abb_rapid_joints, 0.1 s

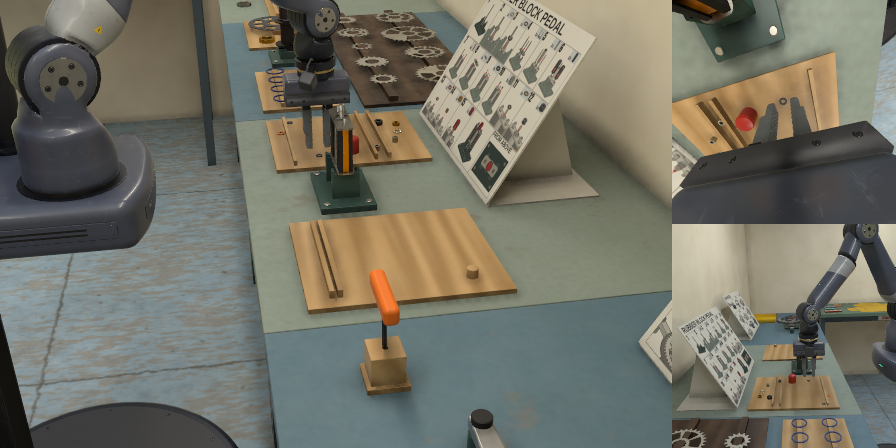R joints -22 43 94 0 42 112, 462 162 889, 0 0 -100, -100 -1 0, 21. Torso joints 540. Base. Camera 295 -1205 1456, 13 87 -47, 99 -15 -2
MoveAbsJ [-21.9,43.1,94.4,0.0,42.4,111.6], vmax, fine, tool0;
g_MoveTo 20.7;
Set_torso [539.6];
Set_base [0.0,0.0,0.0];

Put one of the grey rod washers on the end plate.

MoveAbsJ [-21.7,43.9,94.5,0.0,41.4,111.4], vmax, fine, tool0;
Set_base [0.1,0.0,0.0];
